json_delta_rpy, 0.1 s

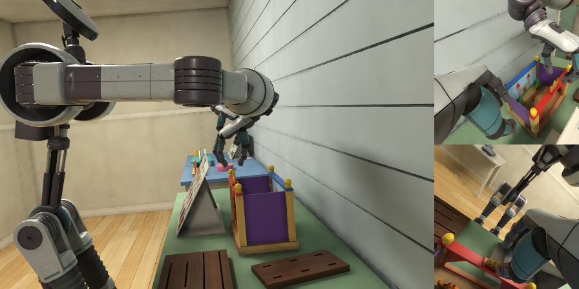R 571 -4 1052, -6 10 -99, -100 2 6, 34, tips 22 31 153, 30 85 155, 6 85 154. L 584 215 1102, -13 -26 -96, -89 45 0, 38, tips 21 -29 153, 30 -87 154, 6 -87 155. Base. Camera 473 -1225 1252, 4 99 -11, 100 -5 -9

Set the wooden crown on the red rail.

{"right": {"position": {"x": 0.4, "y": -4.9, "z": 5.2}}}
